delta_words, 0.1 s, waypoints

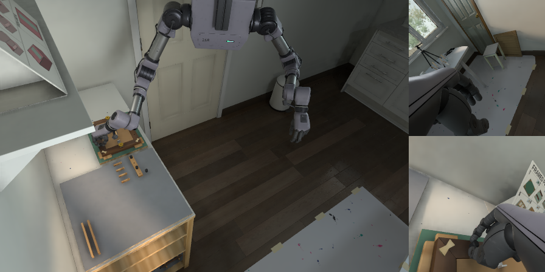R -474 1082 898, -12 99 1, -99 -12 -4, 0, tips 15 37 124, 21 58 125, 5 45 63, -12 43 56, -28 40 51. L 533 940 895, -1 100 -1, -4 1 100, 34, tips 15 -23 124, 23 -71 125, 5 -71 125, -11 -40 66, -27 -38 60. Base. Camera 1142, 6 73 68, 100 -8 0

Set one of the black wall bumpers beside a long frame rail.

R down 4 away 2 tipnear 1t505523491i498477489m500500501r500500501l500500500 L right 0 cw 1 open 1t500500500i500500500m500500499r500500500l500500499 B500500500
